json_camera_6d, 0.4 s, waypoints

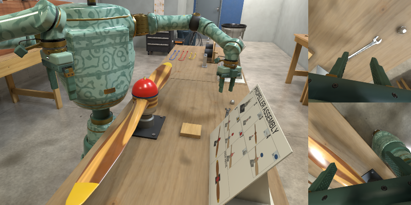R -281 -38 673, 0 90 44, -73 -30 62, 110. L 367 -67 1117, -4 91 40, 94 -10 32, 50. Base. Camera 1433, 0 -90 -44
{"right": {"position": [-0.281, -0.038, 0.673], "rotation": [-0.688, 0.320, -0.652, -0.726, -0.303, 0.617], "gripper": 0.110}, "left": {"position": [0.367, -0.067, 1.117], "rotation": [-0.337, -0.391, 0.857, 0.941, -0.101, 0.324], "gripper": 0.050}, "base": [0.000, 0.000, 0.000]}

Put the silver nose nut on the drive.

{"right": {"position": [-0.281, -0.038, 0.673], "rotation": [-0.688, 0.319, -0.652, -0.726, -0.303, 0.617], "gripper": 0.110}, "left": {"position": [0.457, -0.058, 1.250], "rotation": [-0.722, -0.308, 0.620, 0.692, -0.319, 0.647], "gripper": 0.050}, "base": [0.000, 0.000, 0.000]}
